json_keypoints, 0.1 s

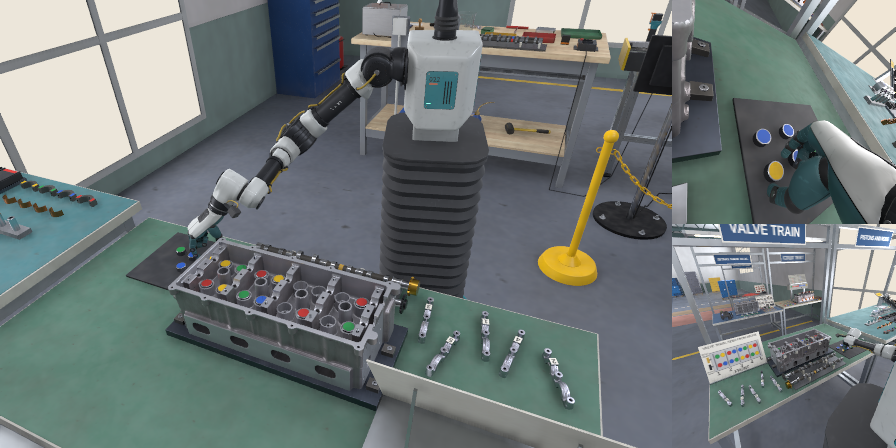R 407 -642 30, 0 0 -100, 55 -84 0, 25, tips 15 19 124, 15 74 125, 6 44 74, -10 40 66, -22 39 60. Base. Camera 1386 -73 853, -81 -15 -57, -17 99 -3
{"arm": {"points": [406.7, -642.1, 149.8, 394.8, -622.9, 29.8, 419.3, -660.2, 29.7], "thumb": [15.2, 19.4, 124.3], "index": [15.4, 74.4, 125.5], "middle": [6.1, 43.5, 74.0], "ring": [-9.7, 39.9, 66.0], "little": [-21.6, 39.2, 59.9]}, "base": [0.0, 0.0, 0.000]}

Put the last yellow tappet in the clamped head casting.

{"arm": {"points": [406.6, -642.1, 138.8, 394.9, -623.0, 18.8, 419.5, -660.4, 18.8], "thumb": [15.1, 19.5, 124.3], "index": [15.3, 74.1, 125.5], "middle": [6.0, 43.5, 73.3], "ring": [-9.7, 39.9, 66.1], "little": [-21.4, 39.2, 59.9]}, "base": [0.0, 0.2, 0.000]}
